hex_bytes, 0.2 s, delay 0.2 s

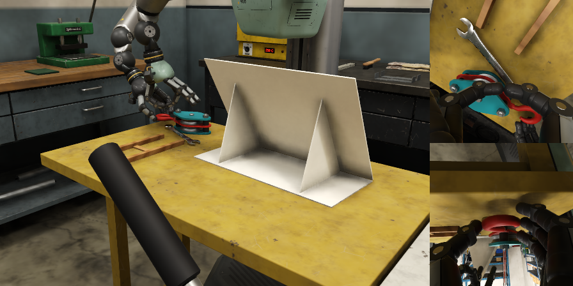R -186 369 1398, 56 73 -38, 56 0 83, 52, tips 0 -36 145, 23 28 147, 0 34 147, -23 29 147. L -145 312 1262, 23 97 -5, -94 24 24, 0, tips 0 12 128, 23 -94 135, 0 -5 129, -23 -94 136. Base. Camera 1263, 0 32 95, 100 0 0

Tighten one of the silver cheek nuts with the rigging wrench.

800800800800800800BED80080C7F38007DC8008007E97F78007DC800800800800800800800FFF80080F806800800800800800800800800800800800800
